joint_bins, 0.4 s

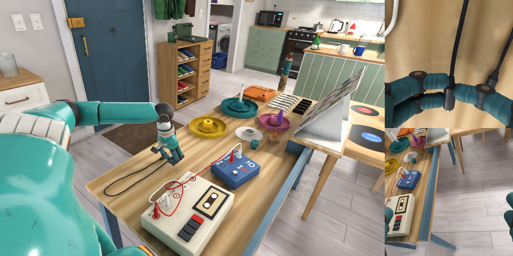R joints 69 76 -17 124 98 -70 124, 432 -138 433, 51 62 -59, 64 -74 -22, 126, tips 0 -75 146, 12 74 147, -12 74 147. L joints -15 71 16 106 66 -82 -46, 289 569 30, 11 8 -99, -61 79 0, 6, tips 0 13 128, 12 -8 130, -12 -11 130. Torso joints 482. Base. Camera 180 -108 607, 24 82 -52, 97 -25 4

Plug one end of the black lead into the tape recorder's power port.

128 128 128 128 128 128 128 255 128 128 128 128 128 128 128 128 128 126 130 133 131 131 125 129 0 128 127 128 128 128 128 128 128 128 128 128 128 128
